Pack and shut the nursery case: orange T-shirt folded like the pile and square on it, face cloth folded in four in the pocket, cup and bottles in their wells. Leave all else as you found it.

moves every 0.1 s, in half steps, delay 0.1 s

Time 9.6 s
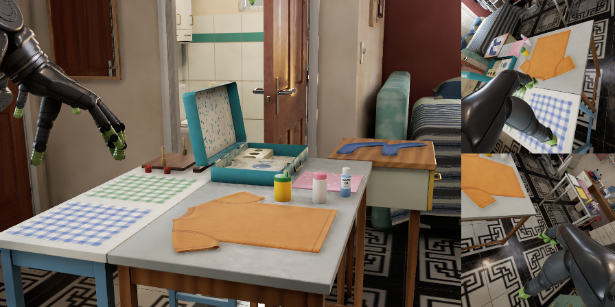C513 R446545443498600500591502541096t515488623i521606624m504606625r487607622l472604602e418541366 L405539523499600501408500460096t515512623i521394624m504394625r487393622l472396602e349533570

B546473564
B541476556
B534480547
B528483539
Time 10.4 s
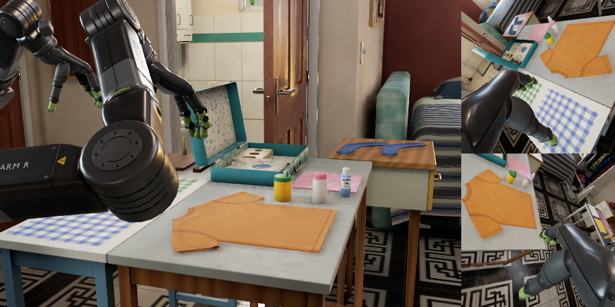C513 R473545475499600499578502563096t515488623i521606624m504606625r487607622l472604602e470541397 L414539543499600500422500438096t515512623i521394624m504394625r487393622l472396602e347533575

hold
hold
hold
hold
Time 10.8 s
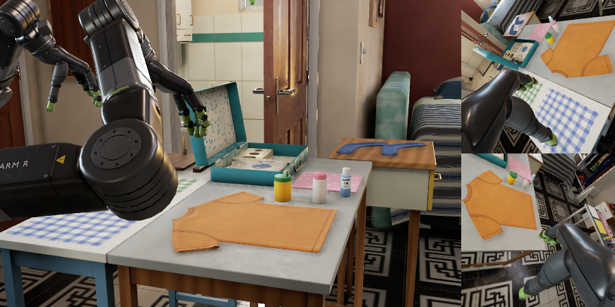C513 R472544476499600499578501563096t515488623i521606624m504606625r487607622l472604602e471541398 L413539543500600500422500438096t515512623i521394624m504394625r487393622l472396602e347533575

hold
hold
hold
B500499501
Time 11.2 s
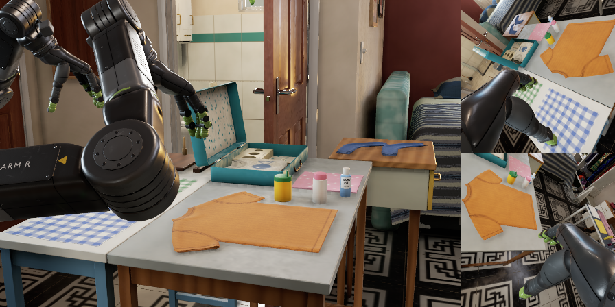C513 R473545476499600499578501563096t515488623i521606624m504606625r487607622l472604602e471541398 L413539543500600500422500438096t515512623i521394624m504394625r487393622l472396602e347533575

B501497507
B501492517
B502486529
B503480540
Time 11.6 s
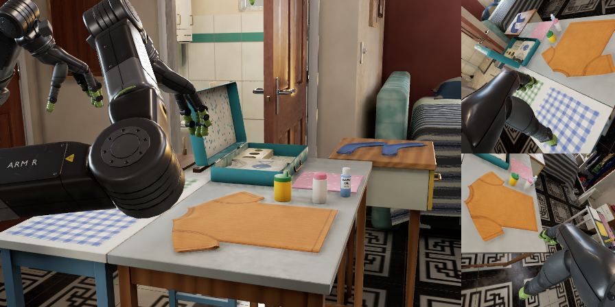C513 R473544479499600499576501565096t515488623i521606624m504606625r487607622l472604602e473541399 L411539544500600500424500436096t515512623i521394624m504394625r487393622l472396602e346533574

B505475550
B506471559
B507467567
B508464574
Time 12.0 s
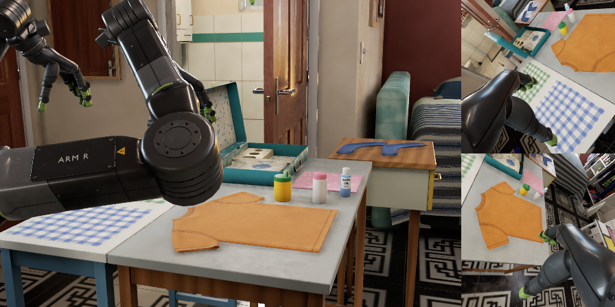C513 R476545493499600499563501577096t515488623i521606624m504606625r487607622l472604602e490541416 L404539546500600500436500423096t515512623i521394624m504394625r487393622l472396602e333533564

B509462578
B509460582
B509459584
B509459585
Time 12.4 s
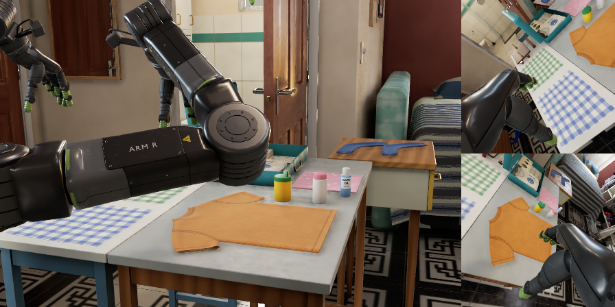C513 R475545512499600499544501590096t515488623i521606624m504606625r487607622l472604602e507541440 L392539547500600500455500410096t515512623i521394624m504394625r487393622l472396602e320533548

B509461582
B509462580
B508464574
B507466569
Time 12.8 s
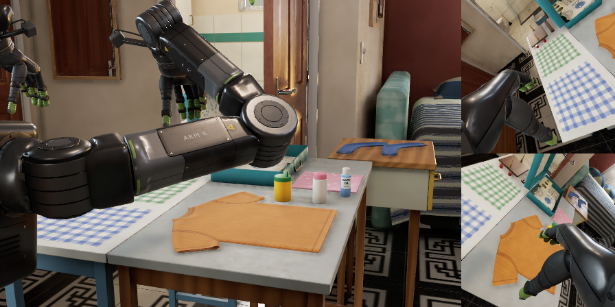C513 R471545528499600499525501597096t515488623i521606624m504606625r487607622l472604602e515541461 L383539546499600500474500403096t515512623i521394624m504394625r487393622l472396602e312533535

B506470560
B505474553
B504480543
B503485532
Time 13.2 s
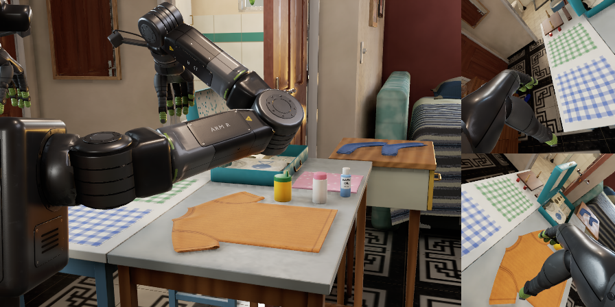C513 R465545542499600499507502600096t515488623i521606624m504606625r487607622l472604602e520541487 L375539544499600500492500400096t515512623i521394624m504394625r487393622l472396602e306533517

B502490521
B500495510
B497496507
B492492514
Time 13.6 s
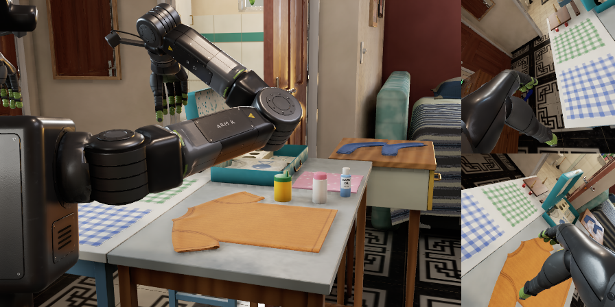C513 R462545544500600498503502600096t515488623i521606624m504606625r487607622l472604602e520541492 L372539543500600500497500400096t515512623i521394624m504394625r487393622l472396602e306533513

B486484527
B479477539
B474470549
B469464559
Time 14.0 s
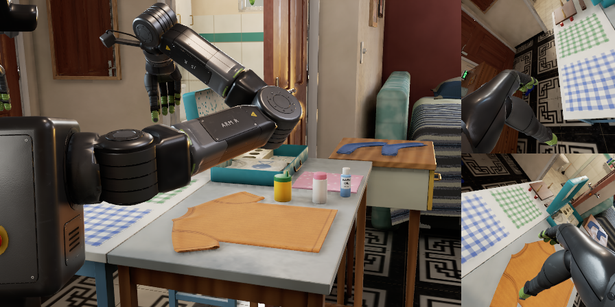C513 R459545543500600498495502600096t515488623i521606624m504606625r487607622l472604602e521541495 L369539534500600500505500400096t515512623i521394624m504394625r487393622l472396602e306532501

B466459567
B463456573
B460452579
B458450583
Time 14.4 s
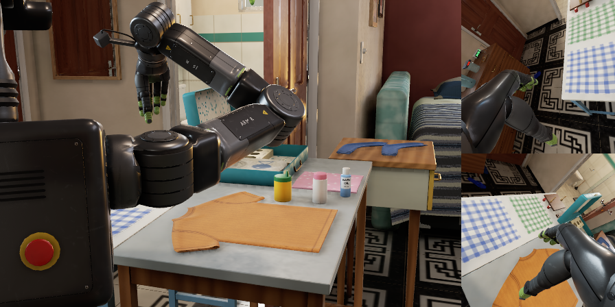C513 R452544537500600499475501597096t515488623i521606624m504606625r487607622l472604602e523541502 L367539511500600500524500403096t515512623i521394624m504394625r487393622l472396602e310533469

R504498498 B459450583
B460450581
B461452578
B462454575
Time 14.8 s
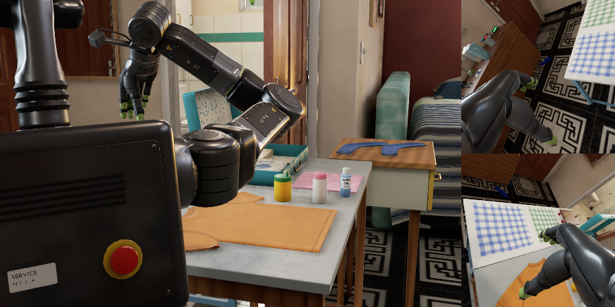C513 R446545529501600499451501587096t515488623i521606624m504606625r487607622l472604602e523541514 L370539481500600500549500413096t515512623i521394624m504394625r487393622l472396602e328533421

B465459569
B469464561
B474470551
B479476541
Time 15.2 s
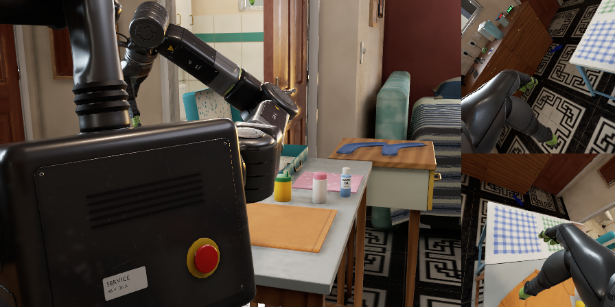C513 R443544522501600499437501578096t515488623i521606624m504606625r487607622l472604602e521541520 L376538463499600500562500422096t515512623i521394624m504394625r487393622l472396602e342533400

B484483529
L496500498 B490490517
hold
hold
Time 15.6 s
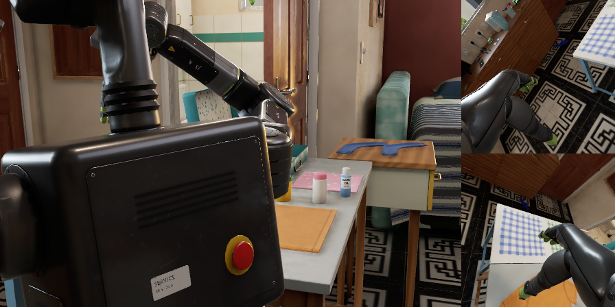C513 R442545520501600499432501573096t515488623i521606624m504606625r487607622l472604602e520541524 L380539455500600500568500427096t515512623i521394624m504394625r487393622l472396602e353533387

hold
hold
hold
hold
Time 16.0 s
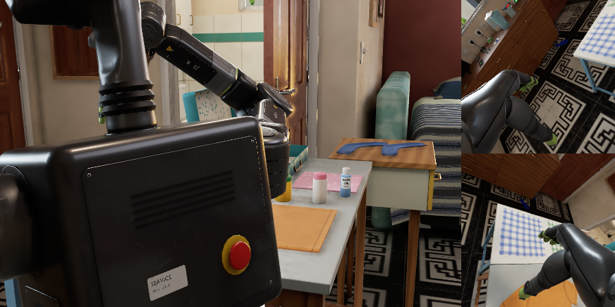C513 R442545520501600499432501573096t515488623i521606624m504606625r487607622l472604602e520541524 L379539455500600500568500426096t515512623i521394624m504394625r487393622l472396602e353533387

hold
hold
hold
B497499502
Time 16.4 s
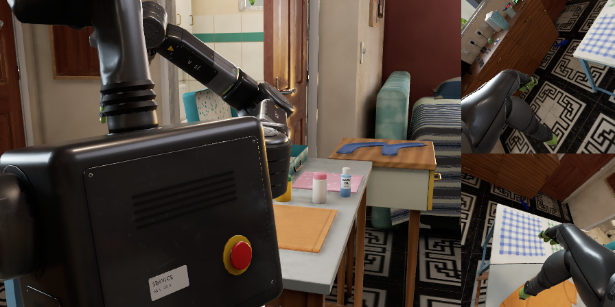C513 R442545520501600499432501573096t515488623i521606624m504606625r487607622l472604602e520541524 L379539455500600500568500426096t515512623i521394624m504394625r487393622l472396602e353533387

B491496505
B483493509
B475489513
B467486517
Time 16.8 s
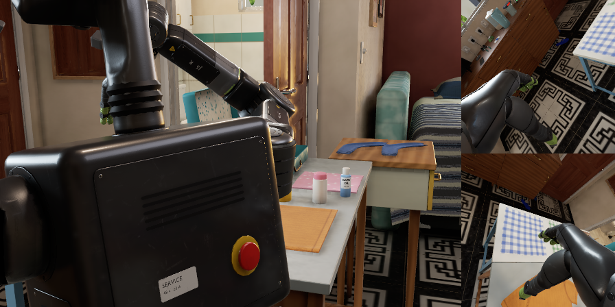C513 R445545516501600499430502571096t515488623i521606624m504606625r487607622l472604602e523541522 L383539450500600499569500428096t515512623i521394624m504394625r487393622l472396602e359532382

B460483521
B453480524
B448477527
B443475530
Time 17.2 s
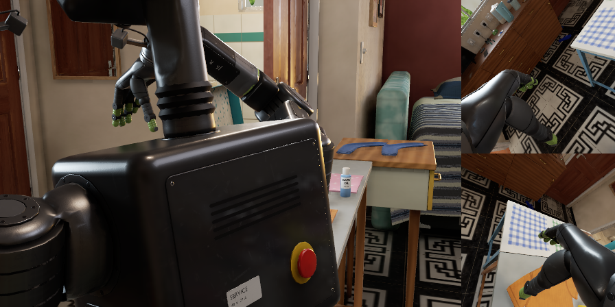C513 R455544505501600499425501567096t515488623i521606624m504606625r487607622l472604602e533541517 L399539436500600500574500433096t515512623i521394624m504394625r487393622l472396602e378532366

B439473533
B436472534
B433470535
B432470536
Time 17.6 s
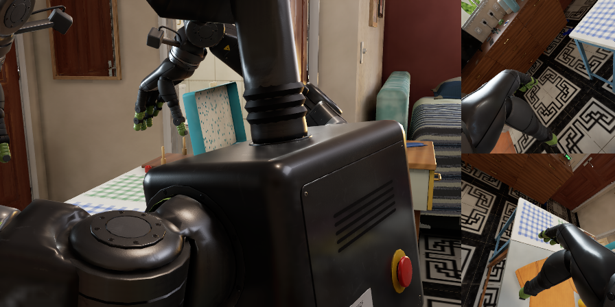C513 R471545492501600499419501559096t515488623i521606624m504606625r487607622l472604602e547541510 L421539417500600500580500440096t515512623i521394624m504394625r487393622l472396602e408533345

B431469536
B431469536
B433470535
B436472534
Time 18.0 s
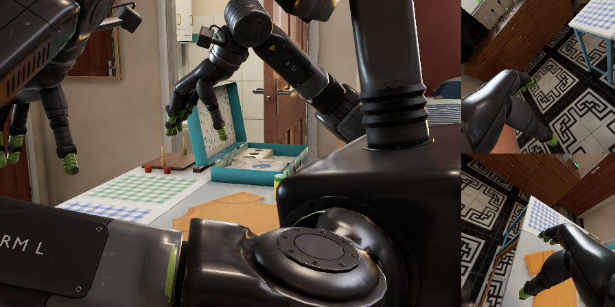C513 R490544479501600499414501551096t515488623i521606624m504606625r487607622l472604602e563541505 L448539399500600500586500449096t515512623i521394624m504394625r487393622l472396602e442533327

B439473532
B443475530
B448477527
B455480524
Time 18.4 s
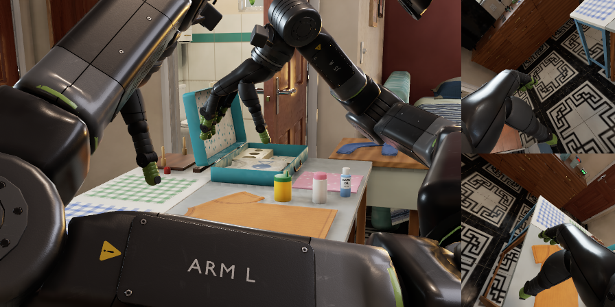C513 R507545470501600499410501543096t515488623i521606624m504606625r487607622l472604602e577541502 L472539387500600500590500456096t515512623i521394624m504394625r487393622l472396602e472533314

B461483521
B468487517
B475490513
B483493509
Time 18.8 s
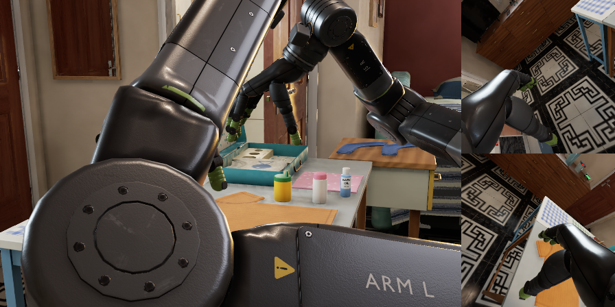C513 R517544465501600499408501538096t515488623i521606624m504606625r487607622l472604602e586541501 L487539380500600499592500461096t515512623i521394624m504394625r487393622l472396602e490533307

B491496505
hold
hold
hold
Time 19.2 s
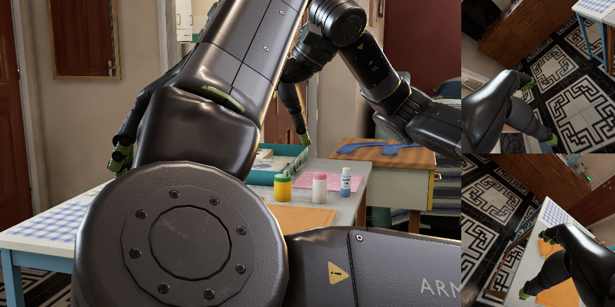C513 R518545464501600499407501537096t515488623i521606624m504606625r487607622l472604602e587541501 L488539380500600499592500462096t515512623i521394624m504394625r487393622l472396602e493533307

hold
hold
hold
hold
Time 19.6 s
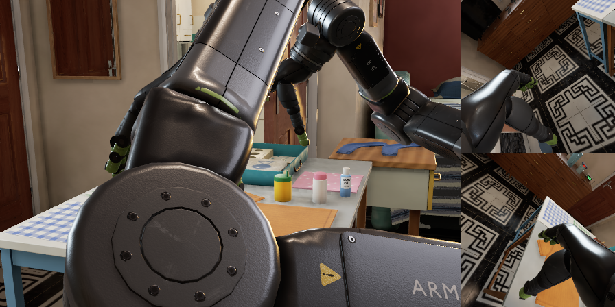C513 R518545464501600499407501537096t515488623i521606624m504606625r487607622l472604602e587541501 L488539379500600499592500462096t515512623i521394624m504394625r487393622l472396602e493533307

hold
hold
B501496500
B502489500
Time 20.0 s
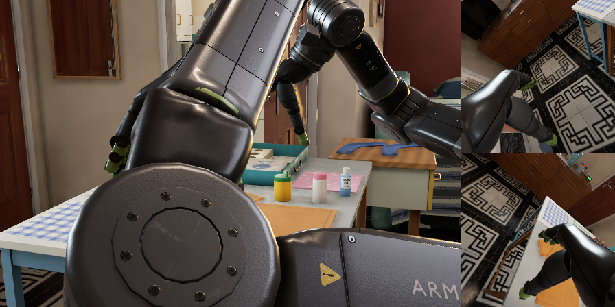C513 R518545464501600499407501537096t515488623i521606624m504606625r487607622l472604602e587541501 L488539379500600500592500462096t515512623i521394624m504394625r487393622l472396602e493533307

B504482500
B505475500
B507467500
B508460500
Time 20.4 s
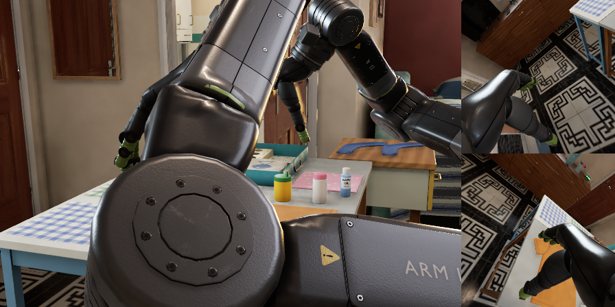C513 R520545474501600500407501537096t515488623i521606624m504606625r487607622l472604602e589541511 L490539389500600500592500462096t515512623i521394624m504394625r487393622l472396602e495533317

B509455500
B510449500
B511444500
B513439500
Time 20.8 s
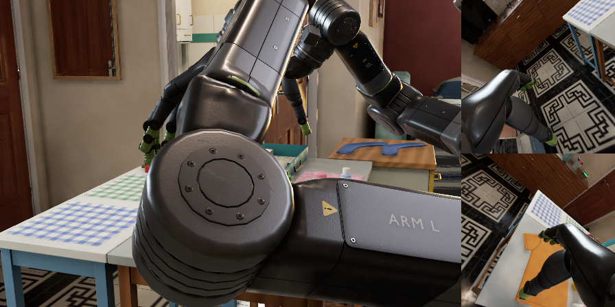C513 R524544494501600499407501537096t515488623i521606624m504606625r487607622l472604602e593541531 L494539409500600500592500462096t515512623i521394624m504394625r487393622l472396602e499533337

B513436500
B514433500
B514430500
B515429500
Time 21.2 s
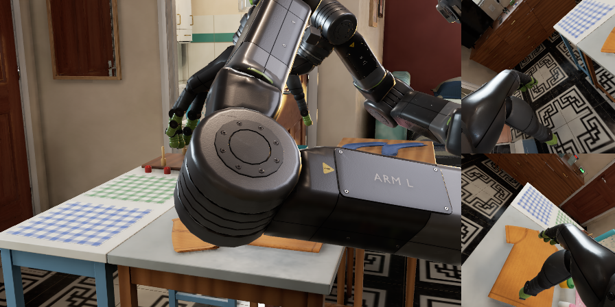C513 R529545522501600499407501537096t515488623i521606624m504606625r487607622l472604602e598541559 L499539437500600500592500462096t515512623i521394624m504394625r487393622l472396602e504533364

B515428500
B515428500
B514428500
B514431500
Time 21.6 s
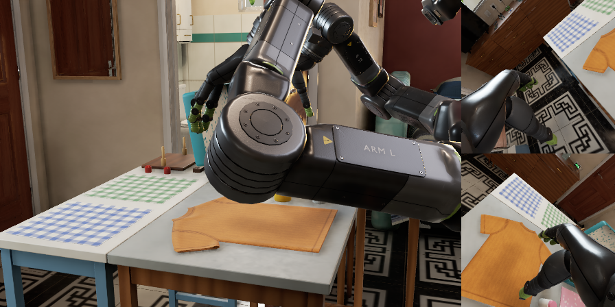C513 R534545552501600499407501537096t515488623i521606624m504606625r487607622l472604602e603541588 L504539467500600499592500462096t515512623i521394624m504394625r487393622l472396602e509533394

B514433500
B513435500
B512439500
B512443500
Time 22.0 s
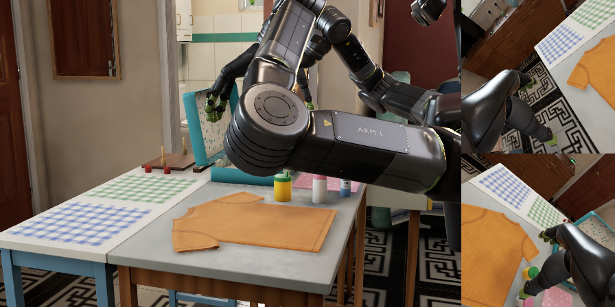C513 R539545579501600499407501537096t515488623i521606624m504606625r487607622l472604602e608541615 L509539494500600499592500462096t515512623i521394624m504394625r487393622l472396602e514533421

B511449500
B509455500
B508461500
B506467500
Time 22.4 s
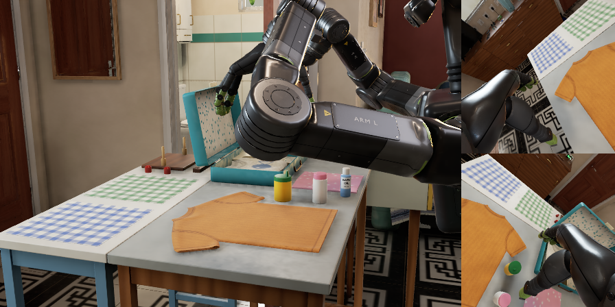C513 R542545597501600499407502537096t515488623i521606624m504606625r487607622l472604602e611541631 L513539512500600499592500462096t515512623i521394624m504394625r487393622l472396602e517533436

B505474500
B504481500
B503489500
hold
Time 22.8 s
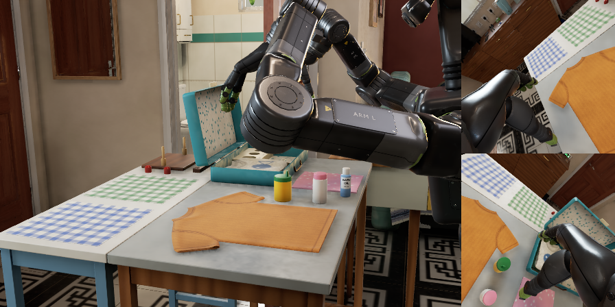C513 R544545607501600499407501537096t515488623i521606624m504606625r487607622l472604602e613541643 L515539522500600499592500462096t515512623i521394624m504394625r487393622l472396602e519533449

hold
hold
hold
hold
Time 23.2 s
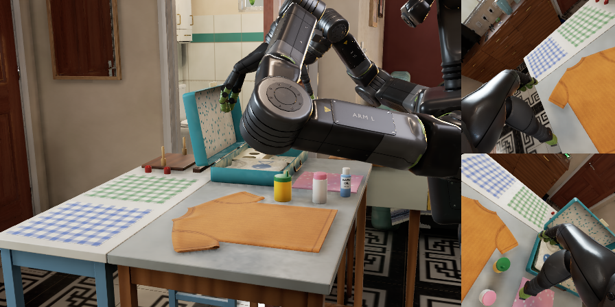C513 R544544606501600499407501537096t515488623i521606624m504606625r487607622l472604602e613541643 L514539521500600500592500462096t515512623i521394624m504394625r487393622l472396602e519533449

hold
hold
hold
R502502480t500502500i500499500r500499500l500499500e498490498 L494508497500496500500t500499500i500501500r500502500l500501501e503496490
